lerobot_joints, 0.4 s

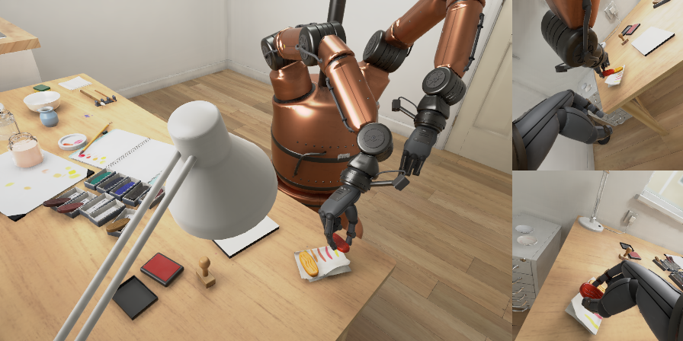R joints -19 71 -13 56 118 -48 -49, 713 -95 73, 40 14 -91, 34 -94 0, 12, tips 13 21 104, 13 55 105, 6 38 53, -8 36 47. L joints -5 35 -1 104 22 7 -52, 558 72 134, 4 -8 -100, -86 50 -8, 9, tips 12 -24 105, 13 -55 106, 5 -36 62, -8 -34 55. Torso joints 23. Camera 1192 -293 594, -81 3 -58, 2 100 3
{"right_j1.pos": -19.2, "right_j2.pos": 71.0, "right_j3.pos": -13.3, "right_j4.pos": 55.9, "right_j5.pos": 118.4, "right_j6.pos": -47.7, "right_j7.pos": -48.6, "right_grip.pos": 15, "right_thumb_x.pos": 12.6, "right_thumb_y.pos": 21.3, "right_thumb_z.pos": 104.0, "right_index_x.pos": 13.1, "right_index_y.pos": 54.9, "right_index_z.pos": 105.2, "right_middle_x.pos": 5.6, "right_middle_y.pos": 37.8, "right_middle_z.pos": 52.9, "right_ring_x.pos": -8.3, "right_ring_y.pos": 36.0, "right_ring_z.pos": 46.9, "left_j1.pos": -5.5, "left_j2.pos": 35.3, "left_j3.pos": -0.6, "left_j4.pos": 103.9, "left_j5.pos": 22.2, "left_j6.pos": 7.2, "left_j7.pos": -51.7, "left_grip.pos": 11, "left_thumb_x.pos": 12.2, "left_thumb_y.pos": -24.0, "left_thumb_z.pos": 104.9, "left_index_x.pos": 12.8, "left_index_y.pos": -55.1, "left_index_z.pos": 105.7, "left_middle_x.pos": 4.6, "left_middle_y.pos": -36.4, "left_middle_z.pos": 62.3, "left_ring_x.pos": -8.1, "left_ring_y.pos": -34.0, "left_ring_z.pos": 55.1, "t1.pos": 22.5}

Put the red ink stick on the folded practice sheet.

{"right_j1.pos": -18.9, "right_j2.pos": 73.3, "right_j3.pos": -13.4, "right_j4.pos": 54.6, "right_j5.pos": 117.7, "right_j6.pos": -47.0, "right_j7.pos": -47.4, "right_grip.pos": 0, "right_thumb_x.pos": 13.5, "right_thumb_y.pos": 31.6, "right_thumb_z.pos": 101.6, "right_index_x.pos": 14.5, "right_index_y.pos": 45.0, "right_index_z.pos": 102.8, "right_middle_x.pos": 5.6, "right_middle_y.pos": 37.9, "right_middle_z.pos": 52.8, "right_ring_x.pos": -8.3, "right_ring_y.pos": 36.0, "right_ring_z.pos": 46.8, "left_j1.pos": -5.5, "left_j2.pos": 35.3, "left_j3.pos": -0.6, "left_j4.pos": 103.9, "left_j5.pos": 22.2, "left_j6.pos": 7.2, "left_j7.pos": -51.7, "left_grip.pos": 11, "left_thumb_x.pos": 12.4, "left_thumb_y.pos": -24.0, "left_thumb_z.pos": 104.9, "left_index_x.pos": 12.6, "left_index_y.pos": -54.2, "left_index_z.pos": 105.1, "left_middle_x.pos": 4.5, "left_middle_y.pos": -36.5, "left_middle_z.pos": 62.5, "left_ring_x.pos": -8.1, "left_ring_y.pos": -34.0, "left_ring_z.pos": 54.6, "t1.pos": 22.6}
